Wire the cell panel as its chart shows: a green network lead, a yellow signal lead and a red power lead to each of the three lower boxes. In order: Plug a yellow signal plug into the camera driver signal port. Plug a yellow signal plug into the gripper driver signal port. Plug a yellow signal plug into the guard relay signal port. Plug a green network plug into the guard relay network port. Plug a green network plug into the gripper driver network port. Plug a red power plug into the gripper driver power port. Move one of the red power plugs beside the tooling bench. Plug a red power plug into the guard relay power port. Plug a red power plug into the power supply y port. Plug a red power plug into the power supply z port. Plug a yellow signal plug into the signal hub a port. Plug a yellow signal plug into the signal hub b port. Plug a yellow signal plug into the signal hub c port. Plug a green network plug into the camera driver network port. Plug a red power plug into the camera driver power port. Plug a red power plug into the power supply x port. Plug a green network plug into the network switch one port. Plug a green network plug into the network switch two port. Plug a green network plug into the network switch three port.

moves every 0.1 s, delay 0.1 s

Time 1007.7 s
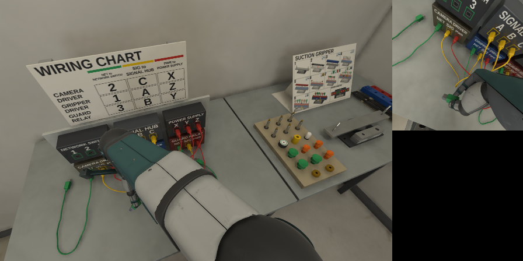C548 R457641301508579439492561578002t515536624i516559625m506545563e517550251 E553549

R495500501501505500500t506536481i508463479m500500499
R495500502500505500500
R495499502500505500500
R495499501501505501500
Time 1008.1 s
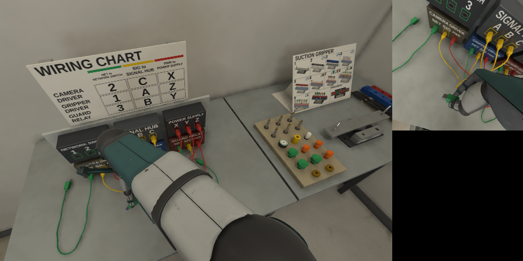C548 R455641301504579439497561579002t515536624i516559625m507545563e517551251 E553549

R495499501501505501500
R494499501500505500500
R494500501500505500500
R493499501501505500500
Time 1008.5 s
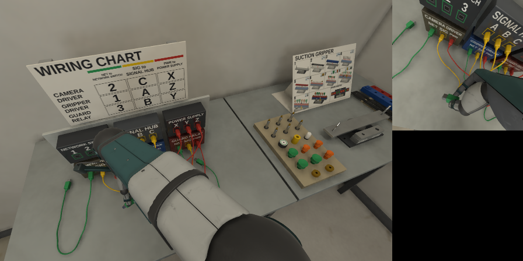C548 R452641302499579439503561579002t515536624i516559625m507545563e516552251 E553549

R494499500501505501500
R495499500500505500500
R497499500500503500500
hold
